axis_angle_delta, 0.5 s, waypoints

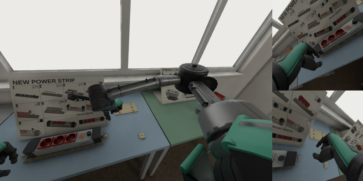R 456 -150 142, 0 1 -100, 74 -67 0, 13, tips 15 27 124, 16 67 125, 6 44 74, -10 40 66, -21 39 59. L 451 199 102, 0 0 -100, -96 29 0, 6, tips 15 -31 125, 16 -62 126, 6 -43 74, -10 -40 66, -21 -39 60. Base. Camera 144 -53 508, 66 -51 -55, -57 -82 9

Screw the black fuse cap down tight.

right position: -0.6 -5.0 0.2; rotation: -0.74 0.67 -0.08 0.5; gripper: 1.3; thumb: -0.1 0.0 0.0; index: 0.0 0.0 0.0; middle: -0.1 0.0 0.0; ring: 0.0 0.0 0.0; little: -0.1 0.0 0.0
left position: 0.0 0.0 0.0; gripper: 0.6; thumb: 0.0 -0.1 0.0; index: 0.0 0.0 0.0; middle: 0.0 0.0 0.0; little: -0.1 0.0 -0.1
